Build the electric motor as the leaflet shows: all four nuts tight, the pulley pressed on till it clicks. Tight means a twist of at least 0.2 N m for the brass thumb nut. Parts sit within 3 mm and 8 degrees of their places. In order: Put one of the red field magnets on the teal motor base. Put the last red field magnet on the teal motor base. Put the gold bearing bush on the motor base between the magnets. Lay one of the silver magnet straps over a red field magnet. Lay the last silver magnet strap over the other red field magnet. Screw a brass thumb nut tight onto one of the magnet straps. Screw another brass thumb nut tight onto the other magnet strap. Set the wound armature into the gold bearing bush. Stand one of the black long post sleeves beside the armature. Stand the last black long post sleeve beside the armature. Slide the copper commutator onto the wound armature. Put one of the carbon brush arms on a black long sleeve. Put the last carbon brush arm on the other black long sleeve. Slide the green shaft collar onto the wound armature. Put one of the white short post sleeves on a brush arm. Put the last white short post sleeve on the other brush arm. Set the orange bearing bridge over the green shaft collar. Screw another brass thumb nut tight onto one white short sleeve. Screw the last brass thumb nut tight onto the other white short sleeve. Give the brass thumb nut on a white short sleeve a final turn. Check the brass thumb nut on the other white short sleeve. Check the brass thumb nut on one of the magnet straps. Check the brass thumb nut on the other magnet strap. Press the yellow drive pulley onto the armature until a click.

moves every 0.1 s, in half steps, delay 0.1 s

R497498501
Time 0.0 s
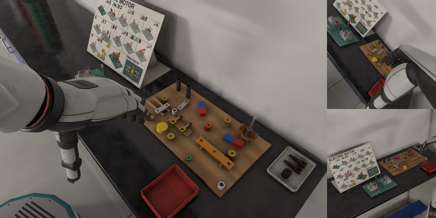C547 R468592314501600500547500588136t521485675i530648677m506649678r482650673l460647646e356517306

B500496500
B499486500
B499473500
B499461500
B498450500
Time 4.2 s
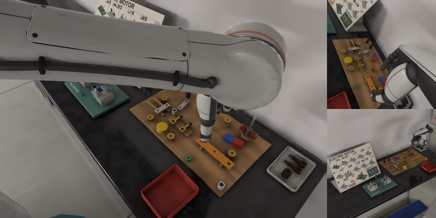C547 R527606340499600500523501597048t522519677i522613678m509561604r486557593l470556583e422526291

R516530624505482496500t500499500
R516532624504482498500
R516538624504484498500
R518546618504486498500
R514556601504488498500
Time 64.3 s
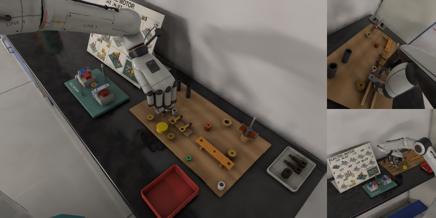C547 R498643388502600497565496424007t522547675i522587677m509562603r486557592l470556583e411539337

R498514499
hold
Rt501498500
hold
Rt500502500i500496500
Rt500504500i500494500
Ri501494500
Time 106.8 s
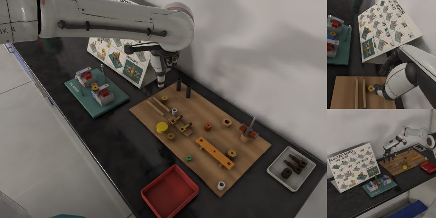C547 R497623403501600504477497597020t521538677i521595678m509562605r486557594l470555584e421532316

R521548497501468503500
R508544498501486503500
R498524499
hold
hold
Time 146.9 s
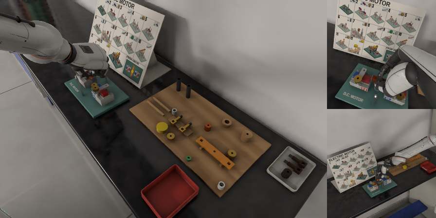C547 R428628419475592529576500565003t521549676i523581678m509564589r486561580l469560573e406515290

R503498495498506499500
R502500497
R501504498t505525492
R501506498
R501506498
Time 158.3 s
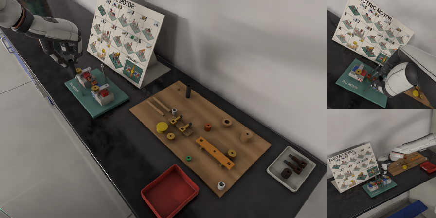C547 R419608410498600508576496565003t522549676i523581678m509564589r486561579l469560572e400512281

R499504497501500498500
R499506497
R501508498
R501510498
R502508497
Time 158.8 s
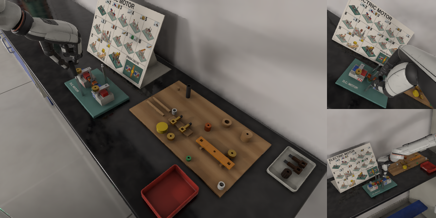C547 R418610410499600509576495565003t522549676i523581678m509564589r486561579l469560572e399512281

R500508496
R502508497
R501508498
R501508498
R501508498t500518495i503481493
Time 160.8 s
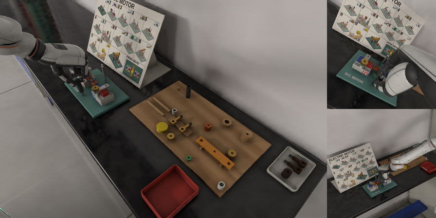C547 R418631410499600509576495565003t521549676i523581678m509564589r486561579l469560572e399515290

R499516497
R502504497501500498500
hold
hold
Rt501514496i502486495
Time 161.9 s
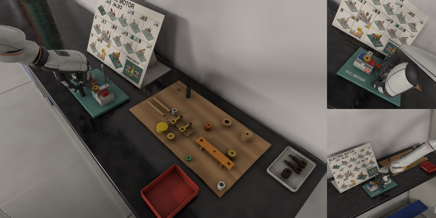C547 R418635410499600509575495565007t521546677i523584679m509564589r486561579l469560572e399515292

R500456496t500493500i499509500m500501505l500500504
R502430497t500495500m500499507r500497509l500498505
R507416497500498500500t500498500m499498511r500498506l501497508
R528418497l501498505
R553430496499496502500m499501505r500498505l500500504
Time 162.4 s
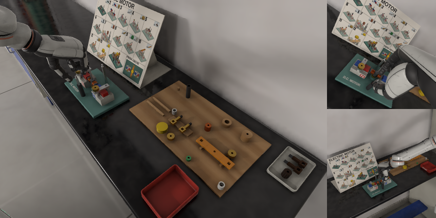C547 R419620410499600510575494566017t521540677i522593679m509562599r486558587l469557580e399513286

R583450496499494502500m500500503l501500502
R608466495500494500500m500500503l501500502
R620480493500492500500r500500503
R625488494500492500500m500500502r500501502l500499502
R624494496500492500500
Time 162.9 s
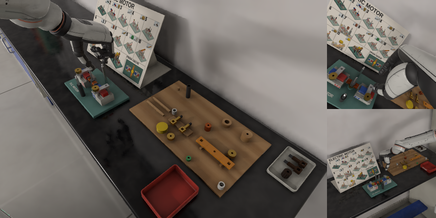C547 R445610409498600508571496571017t521540677i522593679m509562604r486556592l470557583e404512281

R625496494501492498500m500500501
R623496493501492498500
R623498493501492498500l501500500
R622498495501490498500
R622498495503490499500
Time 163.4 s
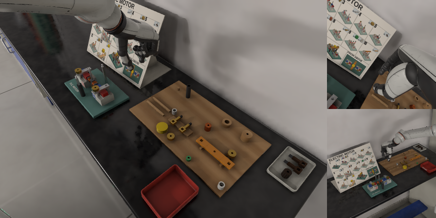C547 R479609408497600508564496576017t521540677i522593679m509562605r486557593l470556584e414515288

R625500494503492499500
R625504494501494498500
R619514495501494498500
R609524496501494498500
R586542495501496498500
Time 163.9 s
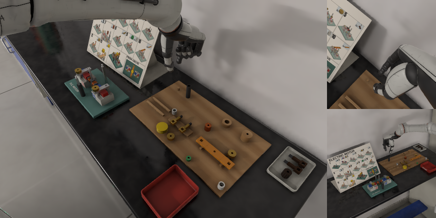C547 R513611408496600507558497581017t521540677i522593679m509562605r486557593l470556584e431524297

R559552497504498498500
R530552498
R510542499
R497524501501500498500
hold
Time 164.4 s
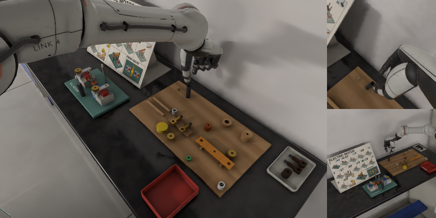C547 R525623407496600508557496582016t521540677i522593679m509562605r486557593l470556584e442532301

hold
hold
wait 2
R496498500
hold
R496498500
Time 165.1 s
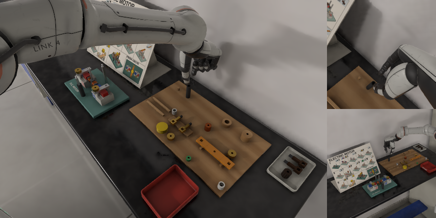C547 R524624407496600508557495582016t521540677i522593679m509562605r486557593l470556584e442532302

hold
hold
R499512497
R499528497
R499546497
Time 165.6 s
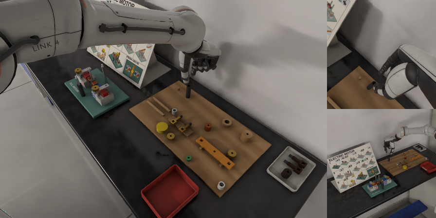C547 R524624408496600508557495582016t521540677i522593679m509562605r486557593l470556584e442532302

R498548499
R498542499
R498528499
R499512497
hold
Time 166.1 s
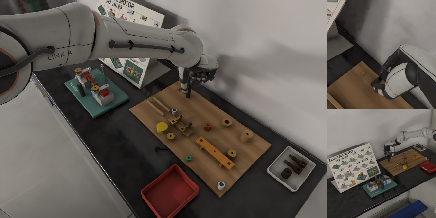C547 R524636408496600508557496582016t521540677i522593679m509562605r486557593l470556584e444535304

hold
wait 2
Rt500504500i500495500
Rt500506500i500493500
Ri500493500
Rt500505500i500492500
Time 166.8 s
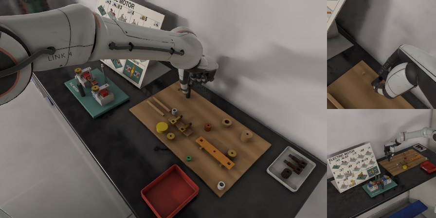C547 R524636407496600508557495582012t521543677i522590679m509562605r486557593l470556584e444535304

Rt500505500i501493500
Rt500505500i501492500
Rt500501499i501496499
R498498499t500508497i501490496m500500498r500500499l500500499
Rt501515495i502484494m500499495r500500496l500500496
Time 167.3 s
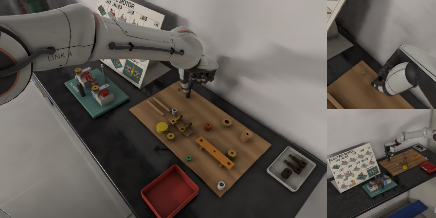C547 R524636407496600508557495582004t521547677i523582680m509562605r486557593l470556584e444535304

R498494499t502521494i503481493l501500496
R498476499t502520494m500500495r500500496l501501496
R496456500m500500495r500500496l501501496
R482434503500498500500r499500496
R463424505500496500500m500500496r499501496l500501497
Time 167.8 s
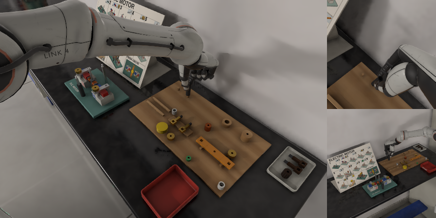C547 R524632408496600508557495582002t521548677i523580678m509562599r486557588l470557579e443533303

R437422514498494499500m500500496r500501496l500501497
R413430518497492501500
R394440525499490502500m500500496r500501496l500501497
R386448527500488500500
R380456528500486500500m500501497r499502498l500501498
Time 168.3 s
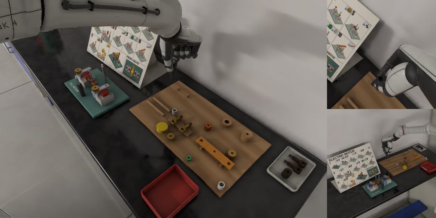C547 R505613412496600508552495585002t521548677i523580678m509562593r486558582l470558575e431524298

R380460528499488502500
R379462530499488502500m500502498r499502499
R381464526499488502500
R381464526501488503500r500502499
R381468526501488503500
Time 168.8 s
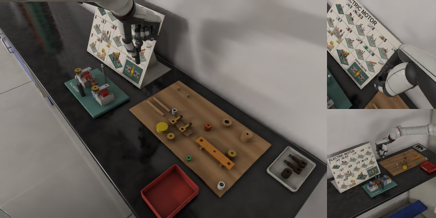C547 R473603420496600508542494591003t521548677i523580678m509564590r486560580l469559573e418518294

R386480527499490502500
R394494525499492502500
R413516521501492503500
R440534512
R472544503
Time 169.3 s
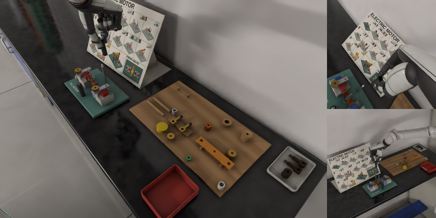C547 R443600427495600507534495594003t521548677i523580678m509564590r486561580l469559573e410516293

R491540499
R499524497
hold
hold
hold
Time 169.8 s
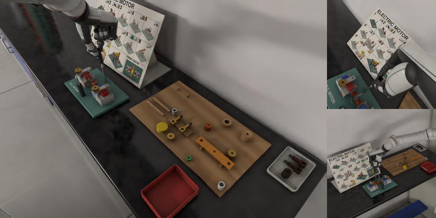C547 R440608428494600507533495594003t521548677i523580678m509564590r486561580l469559573e410517295

hold
hold
R502498497
hold
R502498497
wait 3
R499500497498500499500
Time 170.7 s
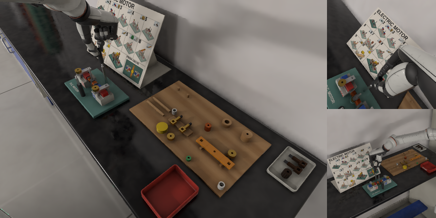C547 R440608428494600508533495594003t521548677i523580678m509564590r486561580l469559573e410517295

R499502497t503520494
R499506497498500499500
R499506497
R499508497
R501508498
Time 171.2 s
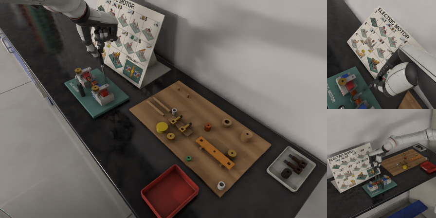C547 R440610428495600506533496594003t522548677i523580678m509564590r486561580l469559573e410517295

R502508497
R500506496
R500508496
R499508497
R501508498
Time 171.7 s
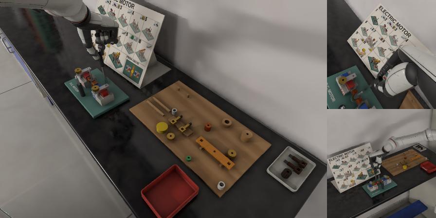C547 R440612428495600506533496594003t522548677i523580678m509564590r486561580l469559573e410518296

R501506498
R501508498
R499506497
R499504497
hold
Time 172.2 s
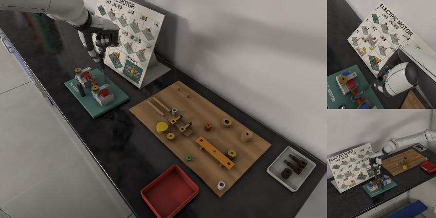C547 R440615428495600506533496594003t522548677i523580678m509564590r486561580l469559573e410518297

hold
hold
R500514496
R500532496
R501548498
R501550498
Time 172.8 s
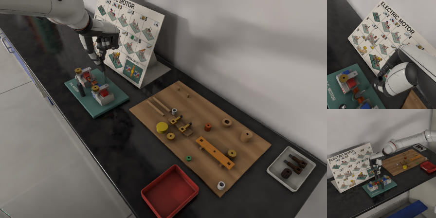C547 R440619428495600506533496594003t522548677i523580678m509564590r486561580l469559573e411519298

R500554496
R500552496
R499542497
R499532497
R501516498
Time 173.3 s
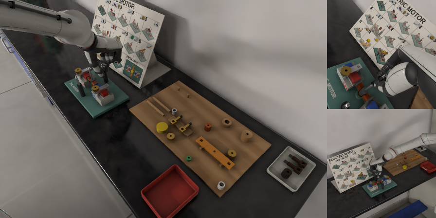C547 R440633428495600506533496594003t522548677i523580678m509564590r486561580l469559573e412521303

hold
hold
hold
R499498497500498500500t501510497i501491497
Rt499500500i500499500
Rt500499500i500501500
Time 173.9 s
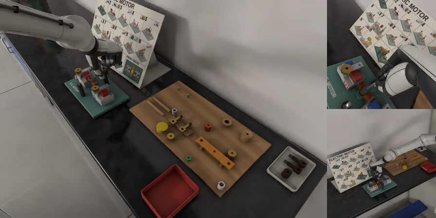C547 R440635428495600506533496594003t522548677i523580678m509564590r486561580l469559573e412522304

R501498498500502500500t500498500i500501500
Ri500502500
R500494496t500498500i499503500
R500476496t500492500i498511499m500497504r500499502l500499502
R507454493t500490500i499512499m500499505r500497509l501497508
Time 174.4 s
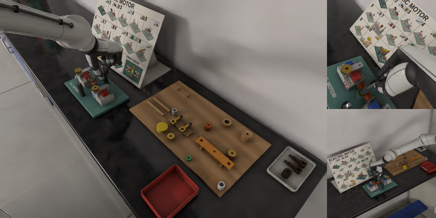C547 R440635428495600506533496594007t522545677i522583679m509564589r486561580l469559573e412522304

R529440480t500494500m500498510r500499507l500499506
R553438465m500501507r500499504l500499503
R579450446500500500500t500501500m500500504r500500503l500500502
R598466435498500499500m500500503l501500503
R609480429498500499500m499500503r500501504l501500502
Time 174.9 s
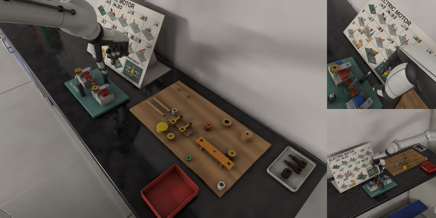C547 R451621421496600506533495594020t522537677i522596678m509562599r486559587l469557579e413518295

R609490429r500500503l501500502
R609496429498500496500m500500503r500500503l500500502
R611496426m500500503r500499502
R611496426498500496500m500500503r500499502l500499502
R611498426
